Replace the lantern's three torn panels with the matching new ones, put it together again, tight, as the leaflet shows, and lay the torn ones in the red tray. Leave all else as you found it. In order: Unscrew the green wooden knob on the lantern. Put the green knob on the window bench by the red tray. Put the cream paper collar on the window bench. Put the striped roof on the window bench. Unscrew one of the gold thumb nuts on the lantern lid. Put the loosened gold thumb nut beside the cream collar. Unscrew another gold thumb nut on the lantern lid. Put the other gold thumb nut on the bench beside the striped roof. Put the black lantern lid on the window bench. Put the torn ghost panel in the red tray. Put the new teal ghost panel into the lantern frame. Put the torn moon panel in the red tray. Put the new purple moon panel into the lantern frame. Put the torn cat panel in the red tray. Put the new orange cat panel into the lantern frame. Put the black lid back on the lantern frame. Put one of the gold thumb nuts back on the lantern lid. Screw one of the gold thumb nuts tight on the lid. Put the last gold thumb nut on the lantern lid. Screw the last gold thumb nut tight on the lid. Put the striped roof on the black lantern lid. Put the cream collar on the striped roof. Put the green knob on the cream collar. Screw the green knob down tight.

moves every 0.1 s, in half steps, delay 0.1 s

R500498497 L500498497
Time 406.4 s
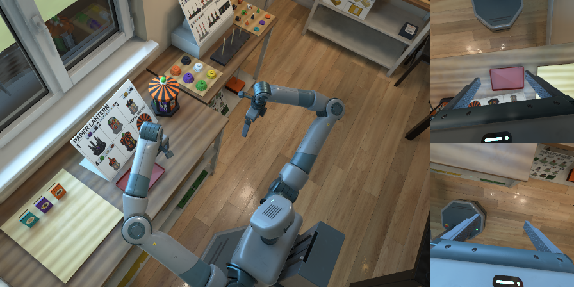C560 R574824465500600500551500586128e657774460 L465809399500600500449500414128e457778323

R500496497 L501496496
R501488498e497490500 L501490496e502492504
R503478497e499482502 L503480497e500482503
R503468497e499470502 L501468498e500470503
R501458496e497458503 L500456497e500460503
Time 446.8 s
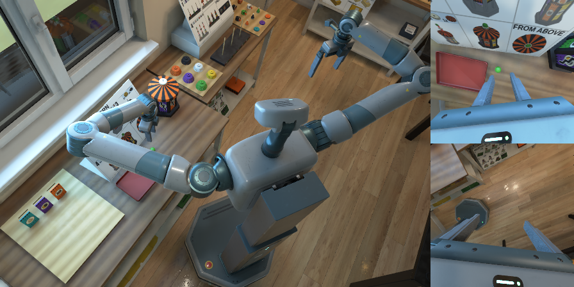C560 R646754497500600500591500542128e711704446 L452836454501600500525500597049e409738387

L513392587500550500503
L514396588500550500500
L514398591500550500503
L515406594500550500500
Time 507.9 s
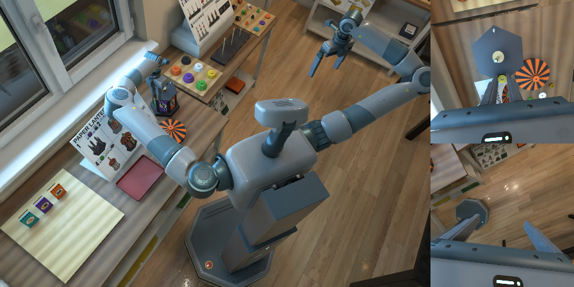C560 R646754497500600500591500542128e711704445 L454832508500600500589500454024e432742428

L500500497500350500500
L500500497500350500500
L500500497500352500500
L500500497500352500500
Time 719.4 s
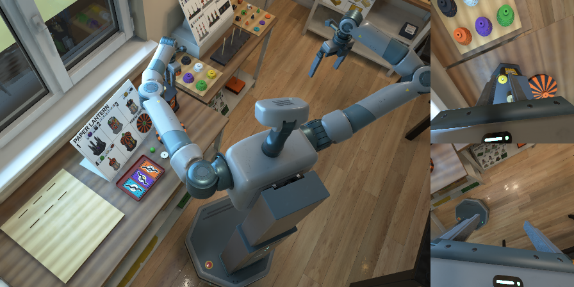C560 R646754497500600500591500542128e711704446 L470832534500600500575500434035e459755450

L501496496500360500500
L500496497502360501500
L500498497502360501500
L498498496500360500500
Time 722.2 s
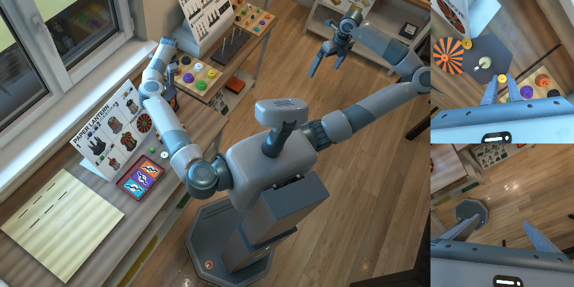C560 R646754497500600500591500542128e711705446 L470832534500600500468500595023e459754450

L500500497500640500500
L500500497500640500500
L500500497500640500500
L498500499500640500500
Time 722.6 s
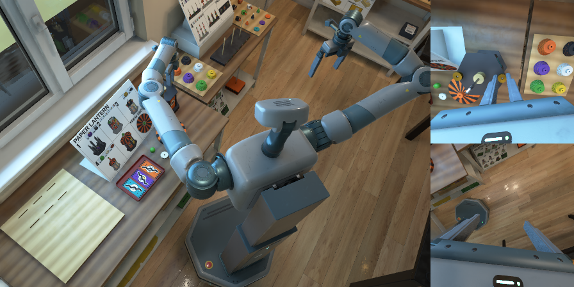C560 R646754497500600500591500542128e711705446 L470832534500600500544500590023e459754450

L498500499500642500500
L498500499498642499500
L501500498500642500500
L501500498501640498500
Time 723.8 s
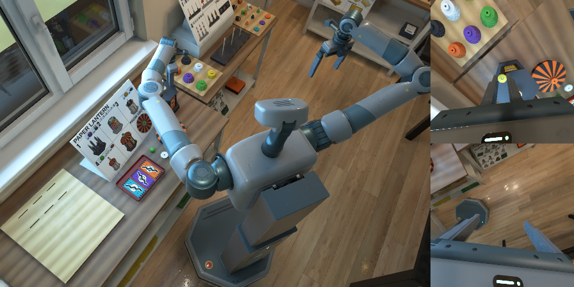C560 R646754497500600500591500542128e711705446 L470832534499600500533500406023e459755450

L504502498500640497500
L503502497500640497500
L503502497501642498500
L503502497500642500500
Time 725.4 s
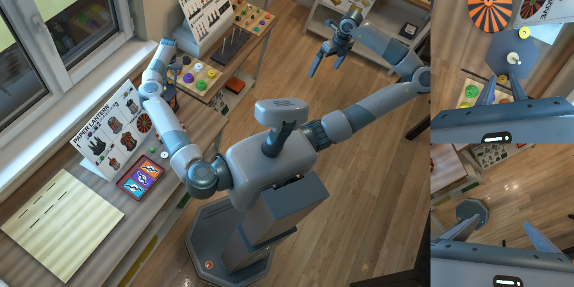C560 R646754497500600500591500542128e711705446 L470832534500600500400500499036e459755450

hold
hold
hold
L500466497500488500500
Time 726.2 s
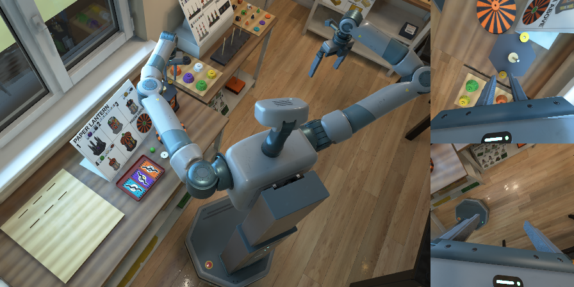C560 R646754497500600500591500542128e711705446 L470822534500600500401500488036e458750450

L502400449500506500500
L502436420500498500500
L503470398498480499500
L504500385498464499500
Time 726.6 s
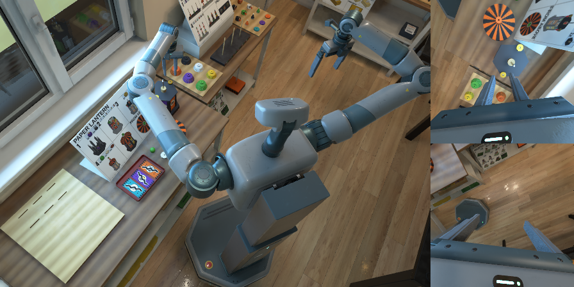C560 R646754497500600500591500542128e711705446 L471807526499600501401499486040e451741445

L505522383498456499504e416506426
L505546386498452499500e427518432
L505566389498450499500e434526433
L507582393500450497500
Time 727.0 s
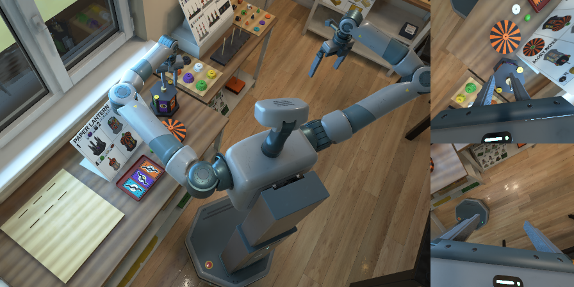C560 R646754497500600500591500542128e711705446 L472810509499600501407499463044e436741433

L507590396500450497500
L506592400500450497500
L507590403498450499505
L505594405498450499500
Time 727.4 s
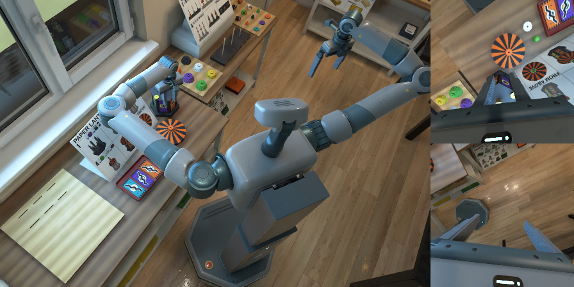C560 R646754497500600500591500542128e711705446 L472825493499600501421500438046e427747422

L506596410498454499497
L505600426498462499500
L504598446498472499500
L504584467
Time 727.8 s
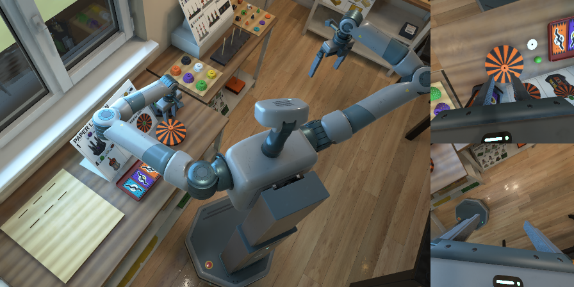C560 R646754497500600500591500542128e711705446 L473840479499600500439500421046e422756414

L503564484
L501540493
hold
hold
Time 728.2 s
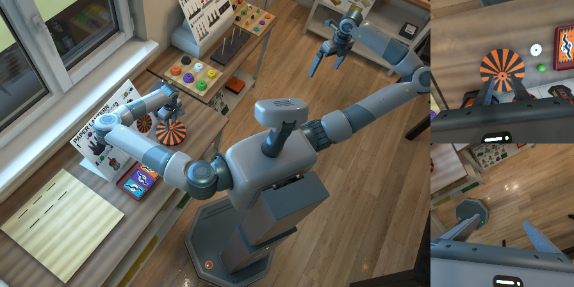C560 R646754497500600500591500542128e711705446 L474851477500600500443499418046e422763413

hold
hold
L497512497
L497526497
L497532497
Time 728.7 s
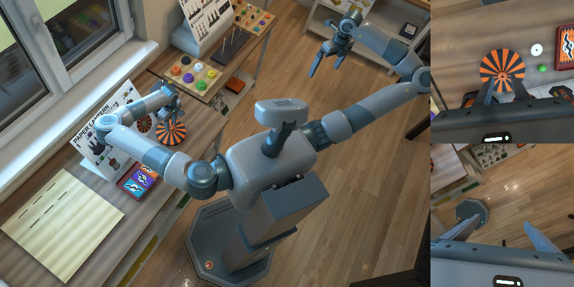C560 R646754497500600500591500542128e711705446 L474852477500600500443500418046e422763413

L498528496
hold
hold
hold
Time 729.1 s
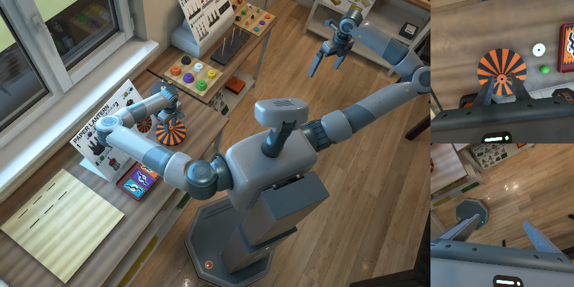C560 R646754497500600500591500542128e711705446 L474857476500600500443499418046e422766413

hold
L498500499501500498460
L498500499501500498460
L498498499500498500473
hold
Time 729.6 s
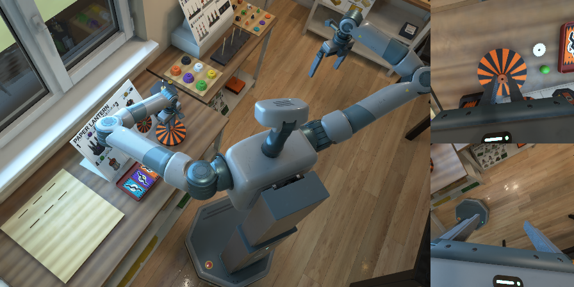C560 R646754497500600500591500542128e711705446 L473857476500600500443500418027e422766412

hold
hold
L500466497
L500432497e490458497
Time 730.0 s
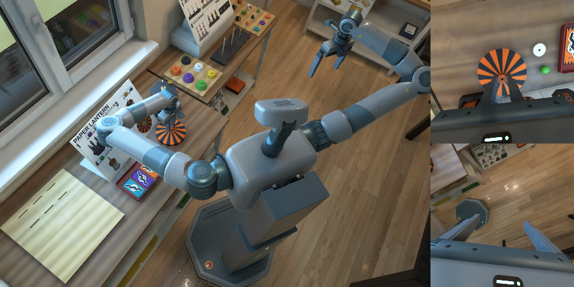C560 R646754497500600500591500542128e711705446 L473857477500600500443500418027e422766413

L501394498e488440498
L503374497e488428498
L503362497e490428497
L501358498e494424500
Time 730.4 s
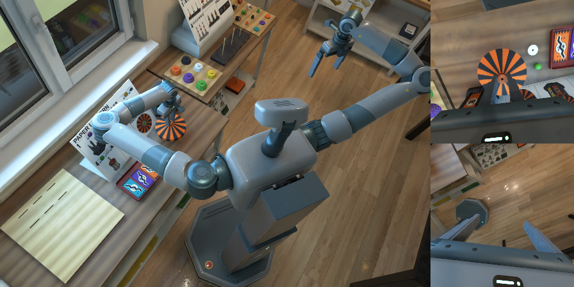C560 R646754497500600500591500542128e711705446 L474841477500600500443500418027e421758412

Re497498503 L500356500e496424499
L500358503e500424503
L495358512500490500500e503424503
L489362522500480500500e509426508
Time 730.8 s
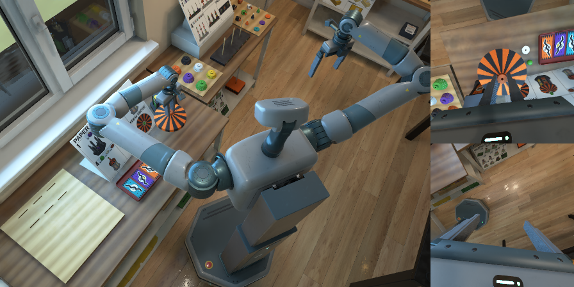C560 R646754497500600500591500542128e711705446 L474818477500600500443500418027e420746412

L478374539500468500500
L469384555500460500500
L460406571500454500500
L451430585500450500500
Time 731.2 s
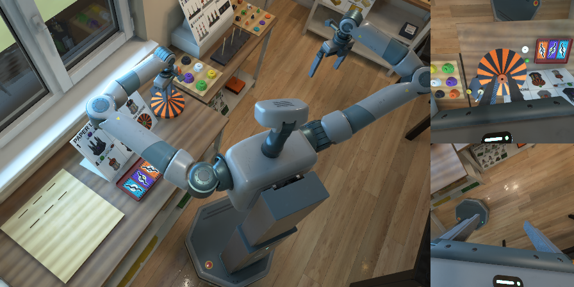C560 R646754497500600500591500542128e711705446 L470798484500600500459500409027e422735413

L444456597502450501500
L436474606502450501500
L434484612502450501500
L432492613502452501500
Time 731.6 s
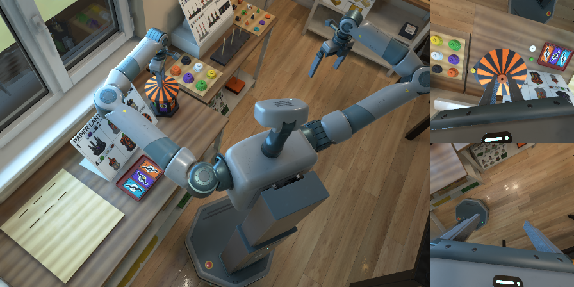C560 R646754497500600500591500542128e711705446 L462790500500600499485499401027e427731421

L440508604503456503500
L452528588503464503500
L468550559503476503500
L480562530503486503500
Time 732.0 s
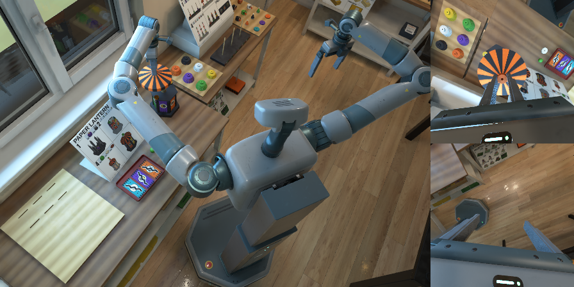C560 R646754497500600500591500542128e711705446 L453792517501600499509499400027e437732432

L489556509
L496542499
hold
L501510496
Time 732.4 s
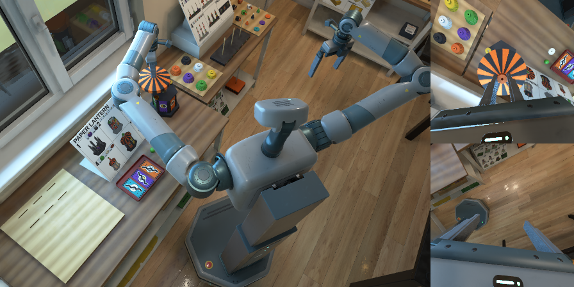C560 R646754497500600500591500542128e711705446 L451800519500600500513500401027e439736435

hold
hold
hold
hold
L513498498
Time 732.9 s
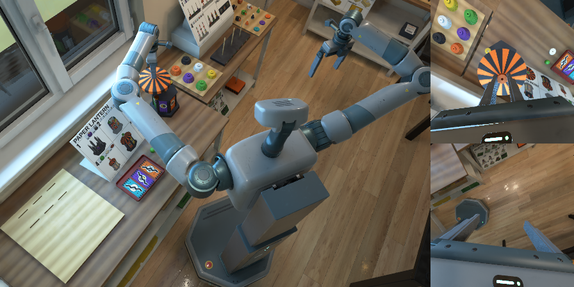C560 R646754497500600500591500542128e711705446 L452801519500600500513500401027e439737435

L527498499e512492510
L534498500e514492512
L533498502
L533498502
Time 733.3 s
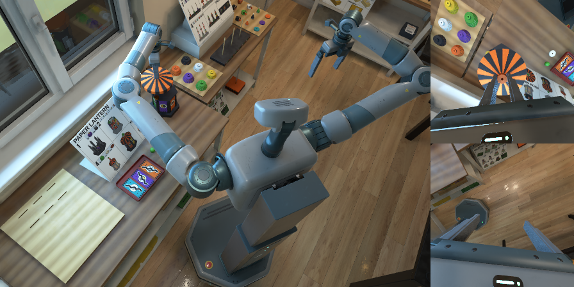C560 R646754497500600500591500542128e711705446 L455802520499600500513500401027e440736435

L537500503
L531500500
L523502498
L511504496
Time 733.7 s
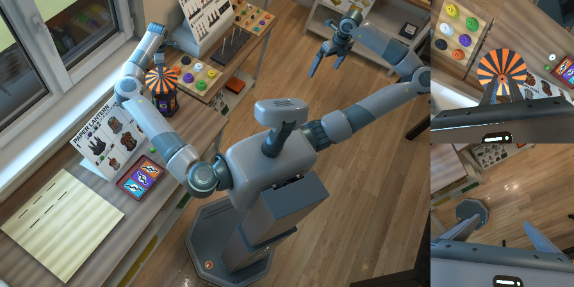C560 R646754497500600500591500542128e711705446 L461802520500600500513500401027e441736437

L505506497
L501512496
L500516497
hold
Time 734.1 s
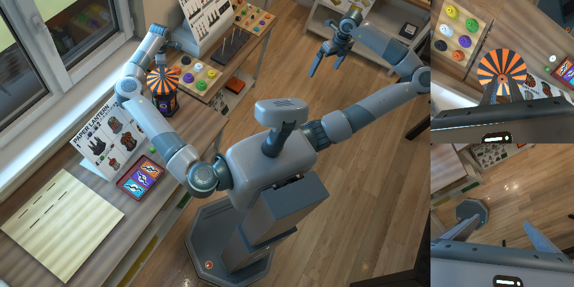C560 R646754497500600500591500542128e711705446 L462803520500600500513500401027e442737437

hold
hold
hold
L498500493507500501500
L499500489514500502500
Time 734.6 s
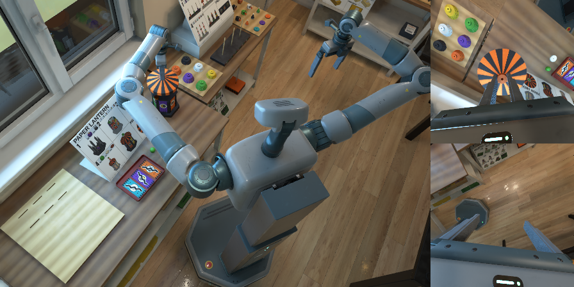C560 R646754497500600500591500542128e711705446 L462805520500600500513500401027e441738437

L499500486517500501500
L500498487514500502500
L499500489
L499504492
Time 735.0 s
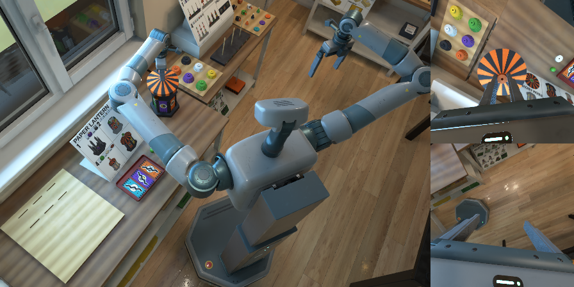C560 R646754497500600500591500542128e711705446 L462805519499600509513509401027e436738432

L500506494
L500508494
L498510499491500498500
L499510502486500498500
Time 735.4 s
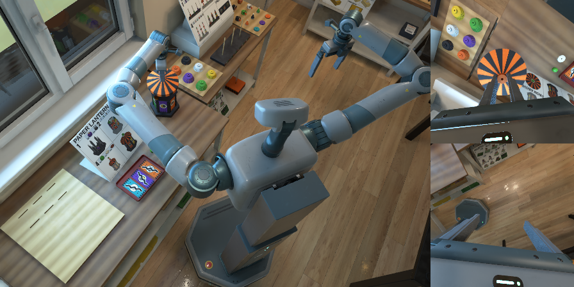C560 R646754497500600500591500542128e711705446 L462806519498599510513511401027e435738431

L499508504483500499500
L499504504484500500500
hold
L498498499496500499500
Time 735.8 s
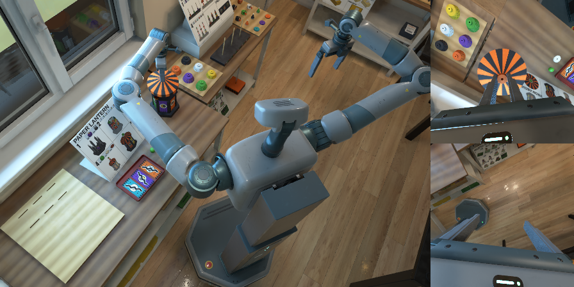C560 R646754497500600500591500542128e711705446 L462807520499600502513503401027e440739436

hold
hold
hold
hold
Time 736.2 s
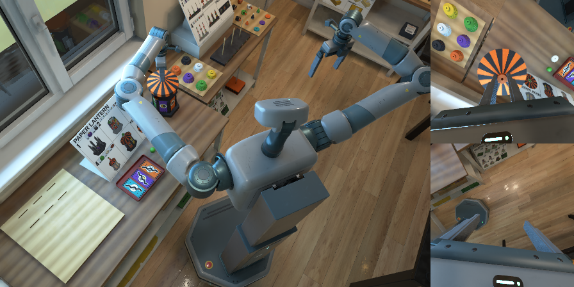C560 R646754497500600500591500542128e711705446 L462807520500600500513501401027e441739437

L498518499
L498538499
L498552499
L500554497
L498546496
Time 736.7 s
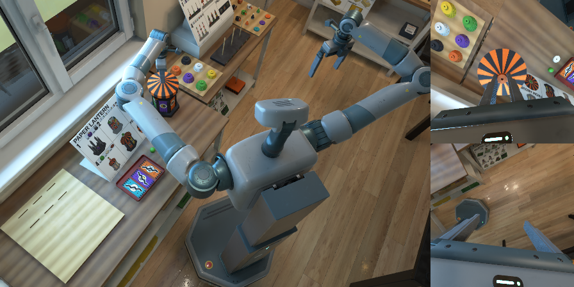C560 R646754497500600500591500542128e711705446 L462812521500600500513500401027e441742437

L498536496500500500515
L498522496
hold
hold
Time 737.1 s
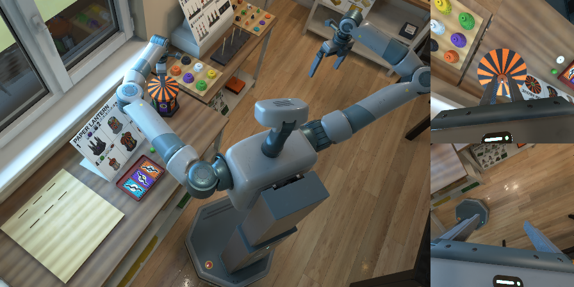C560 R646754497500600500591500542128e711705446 L462819520500600500513500401027e441745437

L500500497
hold
hold
hold
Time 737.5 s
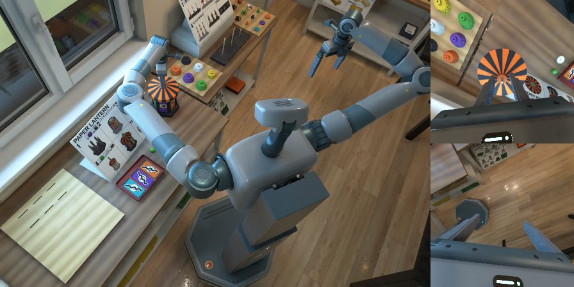C560 R646754497500600500591500542128e711705446 L462819520500600500513500401042e441746438

hold
hold
L500466497
L500438494500498500505
L502418476500492500500
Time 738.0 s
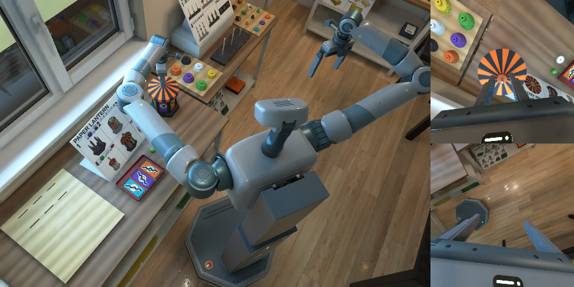C560 R646754497500600500591500542128e711705446 L462817520500600500513500401044e441745438

L503426450500484500500
L505456420500472500500
L505494399500462500500
L505528389500456500500
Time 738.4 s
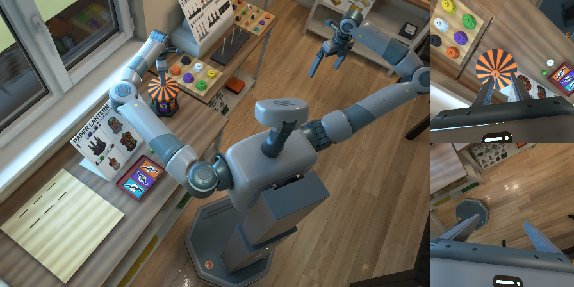C560 R646754497500600500591500542128e711705446 L463807513499600500523501403047e437739433

L505552386498452499504
L507568387498452499500
L508576392498450499500e451532434
L508582392498450499500e455536435
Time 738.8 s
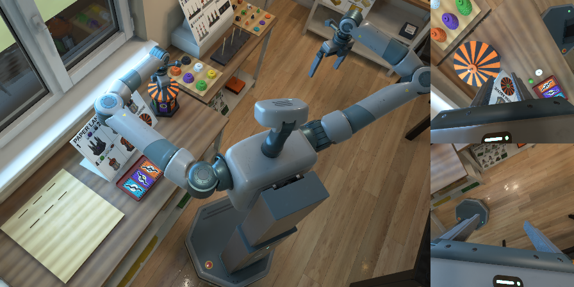C560 R646754497500600500591500542128e711705446 L463815495499600501547501412051e426741421

L510584393500450497503e458536438
L510584393500452497500
L511584391498452499500
L513582393498452499500
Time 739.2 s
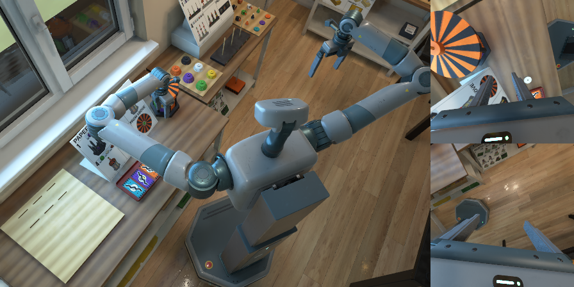C560 R646754497500600500591500542128e711705446 L465829479499600501570501428054e418747410

L511582391498452499500
L510582393498452499500
L506582392500452500504
L507584393500452500500
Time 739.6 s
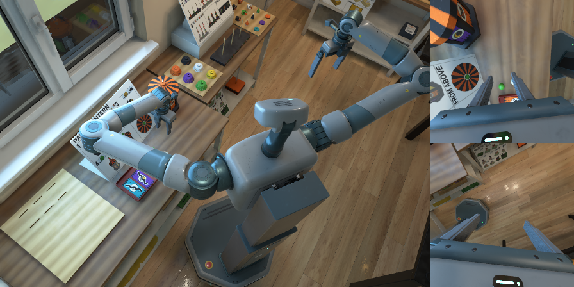C560 R646754497500600500591500542128e711705446 L466842462499600500586500450055e414754400

L507584396500452500500
L507582409500458500500e489548446
L508580426500466497500e495542459
L505568454501478498500e501536477
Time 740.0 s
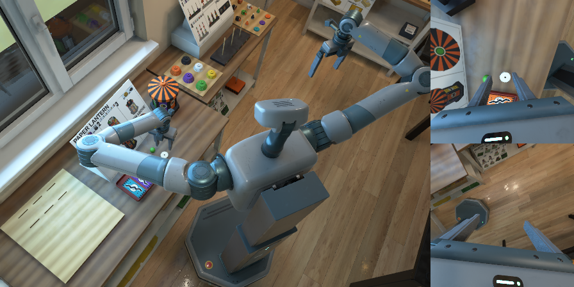C560 R646754497500600500591500542128e711705446 L467856446499600500596501473058e411763389

L502554476
L499532492500496500500
hold
hold
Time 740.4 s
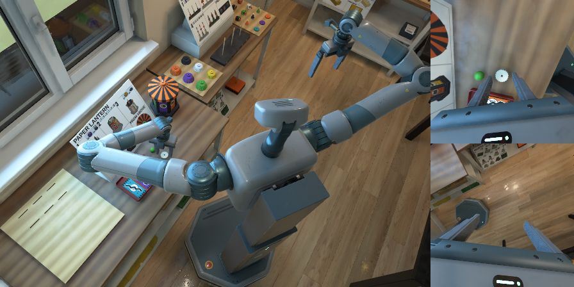C560 R646754497500600500591500542128e711705446 L468864442500600500598500480058e411768386

hold
hold
L500510497
L500520497
L498522496
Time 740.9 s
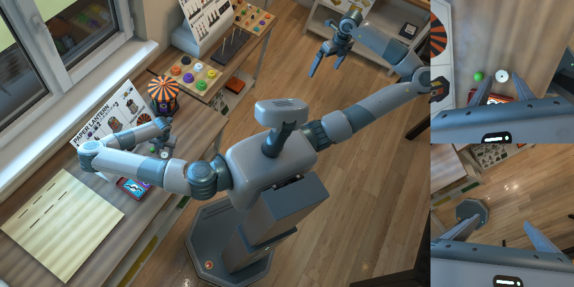C560 R646754497500600500591500542128e711705446 L468865442500600500598500480058e411768386

L497518497
L497510497
hold
hold
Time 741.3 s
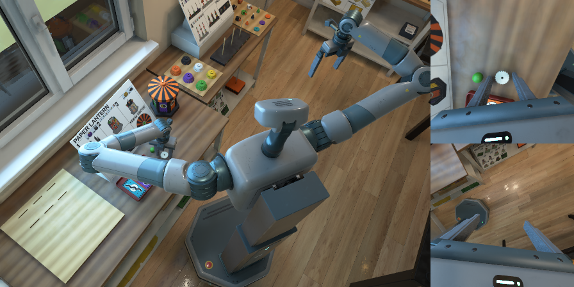C560 R646754497500600500591500542128e711705446 L467868442500600499598500480058e411770386

hold
L500500500500500500460
L500500500500500500460
L501500498500500500460
L500498497500500500490
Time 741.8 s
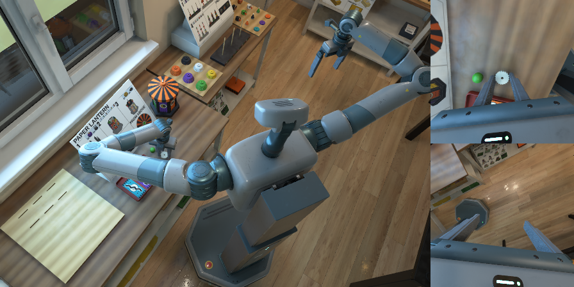C560 R646754497500600500591500542128e711705446 L467869442500600499598500480040e411770386

L500498497500500500490
L500498497500500500490
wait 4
L500468503
L501436508500496500500
L499404528500486500500
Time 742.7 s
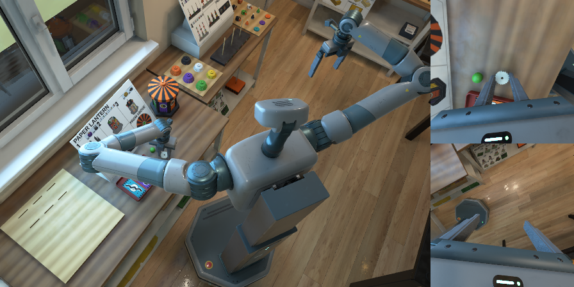C560 R646754497500600500591500542128e711705446 L468868442500600499598500480039e411770386

L498392548500474500500e498448527
L497392568500464500500e505448544
L495398580500458500500e511450554
L494400587500454500500e513450556
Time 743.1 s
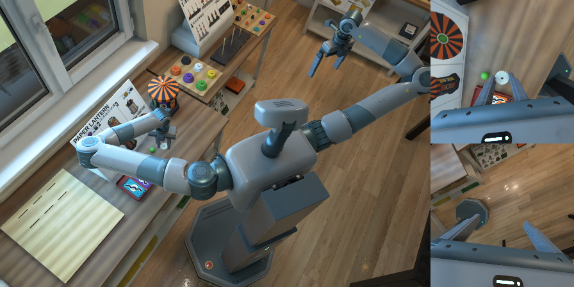C560 R646754497500600500591500542128e711705446 L467852448500600500600500491039e411762389

L493400589500452500500
L493398589500450500500
L494398590500450500500
L492400593502450501500
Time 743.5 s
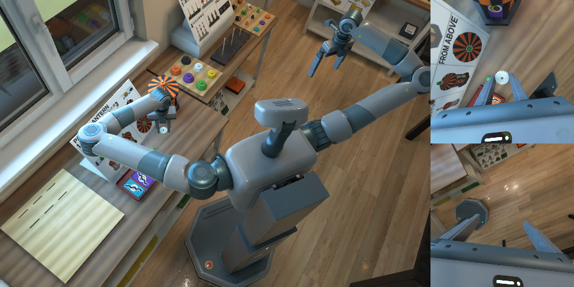C560 R646754497500600500591500542128e711705446 L466836463500600499598500518039e413755398

L491404597502450501500
L490414602502452501500
L492422608500452500500
L490432613500452500500
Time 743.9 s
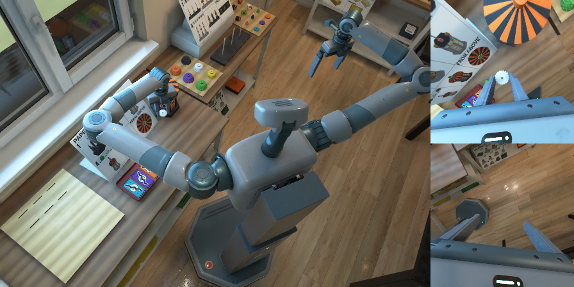C560 R646754497500600500591500542128e711705446 L465821479500600499590500544039e418748408

L491438618502450501500
L490444620502450501500e565466587
L491448621502452501500
L489460617502454501500
